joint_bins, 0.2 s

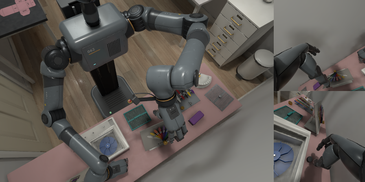R joints 32 39 -21 83 75 -77 -50, 616 -223 85, -1 0 -100, 33 94 0, 19, tips 17 21 123, 26 69 125, 6 44 74, -13 40 66. L joints 102 50 -63 83 -104 89 -126, 591 12 461, 0 0 -100, -100 0 0, 96, tips 17 13 122, 29 -106 123, 6 -107 125, -18 -107 121. Torso joints 696. Base. Camera 612 -144 1043, -31 23 -92, 54 84 3

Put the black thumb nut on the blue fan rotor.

127 126 127 125 127 131 125 62 128 125 128 128 132 128 128 128 128 128 128 128 128 128 128 128 128 128 128 255 128 128 128 128 128 128 128 128 128 128 128 128 128 128 128 128
